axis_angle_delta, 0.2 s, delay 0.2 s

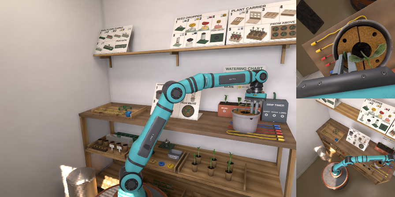R 539 -658 132, -13 3 -99, 26 96 0, 13. Base. Camera -769 -604 501, 86 46 -22, 47 -88 -5

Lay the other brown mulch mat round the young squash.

position: 0.0 -0.4 1.4; rotation: -0.32 -0.40 0.86 0.3; gripper: 1.3
base: 0.0 0.0 0.0
